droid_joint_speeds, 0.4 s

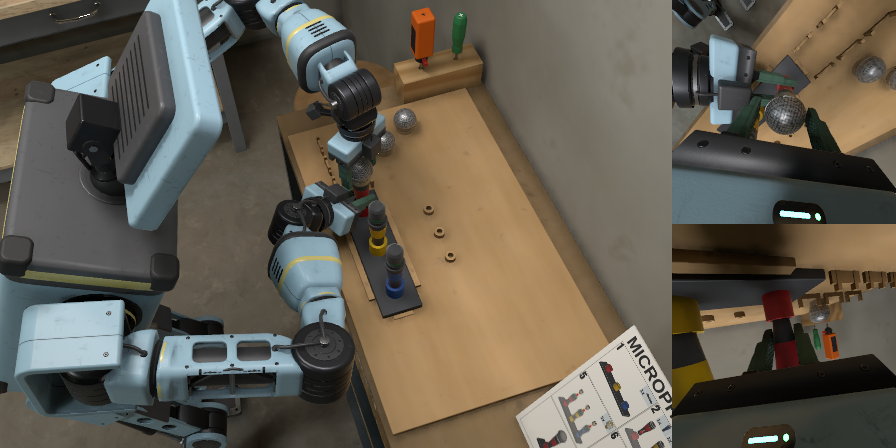R joints 108 8 -102 108 13 -62 86, 504 145 77, 69 56 -46, -63 78 -1, 28. L joints 137 33 -104 100 -73 85 -162, 501 143 160, 0 0 -100, 72 69 0, 62. Torso joints 406. Base. Camera 430 -739 1291, 1 56 -83, 99 -11 -6

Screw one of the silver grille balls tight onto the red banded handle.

[-0.01, 0.00, 0.00, 0.00, 0.00, 0.00, 0.00, 0.84, 0.14, -0.04, -0.19, 0.01, 0.09, -0.13, 1.61, 0.44, 0.002, 0.000, 0.000, 0.000]
